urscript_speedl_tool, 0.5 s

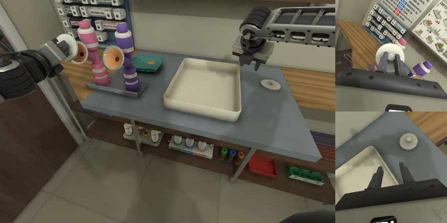R 313 273 556, 39 79 48, 76 1 -65, 44. L -323 176 475, -7 6 100, 91 -41 9, 19. Base. Head -21 43. Camera 394, 0 68 73, 100 0 0

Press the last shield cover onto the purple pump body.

speedl(in_tool([0.103, 0.132, 0.164, -0.13, -0.10, 0.13]), a=5) # right
rq_move(153) # right
speedl(in_tool([0.000, 0.000, 0.000, 0.00, 0.00, 0.00]), a=5) # left
rq_move(255) # left
set_base([0.000, 0.000, 0.000])
set_head([0.00, 0.00])
